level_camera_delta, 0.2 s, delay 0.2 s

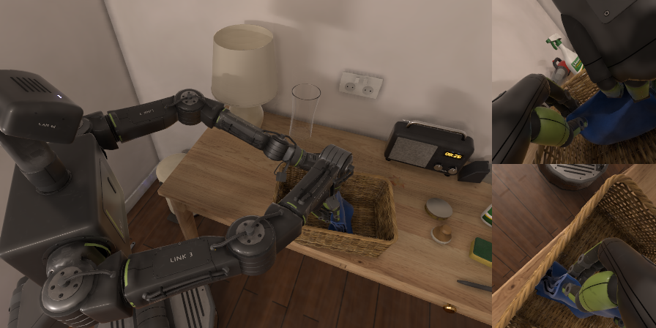R 236 734 464, 61 78 -12, -76 62 17, 0, tips 19 41 123, 21 58 127, 3 54 125, -13 50 122, -28 50 110. L 255 739 583, 48 87 -11, -85 49 19, 0, tips 22 -43 123, 23 -61 128, 6 -55 127, -13 -47 122, -28 -49 109. Camera 863, -2 73 68, 100 3 0

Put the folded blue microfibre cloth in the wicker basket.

R472528507509497514500t502536479i498473487m501488494r500498499l500500500 L472524512511497520501t499465479i496531486m499514492r500499500l500500500
